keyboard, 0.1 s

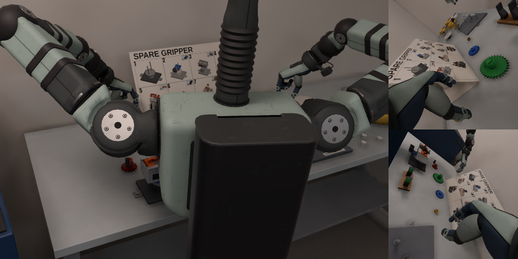R 312 501 1085, 1 100 0, -96 1 29, 10, tips 12 23 104, 12 56 105, 5 37 62, -8 34 55. L -185 573 1078, 1 100 2, -77 2 -64, 63, tips 12 -3 105, 20 -77 105, 5 -80 106, -8 -34 55. Base. Camera 1520, 3 51 86, 100 -6 0

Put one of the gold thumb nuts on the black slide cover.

R> a1 L> a13 f9 w17 q1 x20 thumb 0 -3 0 index 0 3 0 middle 0 3 0
